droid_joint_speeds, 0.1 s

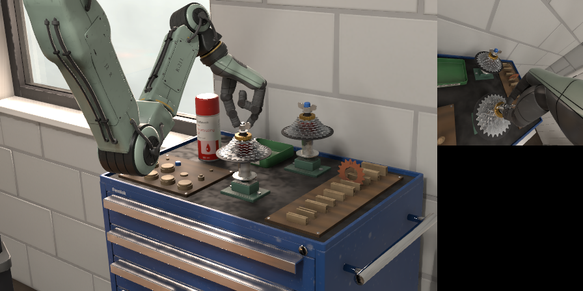R joints -38 20 111 -31 -110 46, 548 255 175, -5 4 -100, 91 -42 -6, 3, tips 18 40 148, 21 72 150, 9 53 78, -13 51 69. Torso joints 841. Base. Camera -190 -1109 656, 42 85 -33, 89 -46 -5

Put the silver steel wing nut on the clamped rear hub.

[-0.02, 0.02, -0.03, -0.06, -0.04, 0.12, 1.00, 0.000, 0.000, 0.000, 0.000, 0.000, 0.000, 0.000, 0.000, 0.000, 0.000, 0.000, 0.000, 0.000, 0.000, 0.000, 0.00]
